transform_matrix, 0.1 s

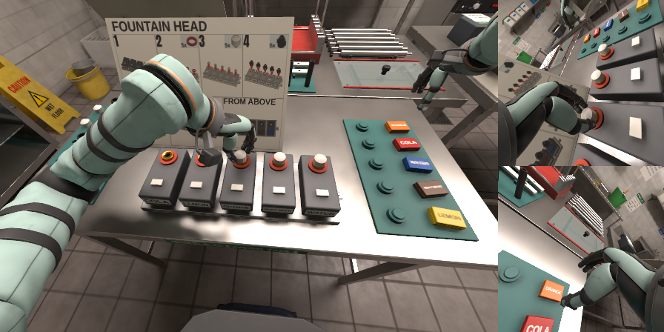R 678 -371 116, 0 0 -100, 96 -26 0, 59, tips 13 3 105, 18 75 105, 4 75 105. L 487 56 93, 0 0 -100, -74 67 0, 23, tips 13 -21 105, 18 -57 106, 3 -57 105. Base. Head 5 37. Camera 227 7 404, 59 7 -81, 9 -100 -3
right matrix: 0.265 0.964 0.000 0.678 0.964 -0.265 -0.002 -0.371 -0.002 0.001 -1.000 0.116; gripper: 0.059; thumb: 0.013 0.003 0.105; index: 0.018 0.075 0.105; middle: 0.004 0.075 0.105
left matrix: -0.668 -0.744 0.000 0.487 -0.744 0.668 -0.003 0.056 0.002 -0.002 -1.000 0.093; gripper: 0.023; thumb: 0.013 -0.021 0.105; index: 0.018 -0.057 0.106; middle: 0.003 -0.057 0.105
base: 0.000 0.000 0.000
head: 0.090 0.648

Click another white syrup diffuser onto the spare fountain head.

right matrix: 0.265 0.964 0.001 0.678 0.964 -0.265 -0.003 -0.371 -0.003 0.001 -1.000 0.116
left matrix: -0.667 -0.745 -0.001 0.489 -0.745 0.667 -0.004 0.066 0.004 -0.002 -1.000 0.116; gripper: 0.038; thumb: 0.013 -0.012 0.104; index: 0.018 -0.066 0.105; middle: 0.003 -0.066 0.105
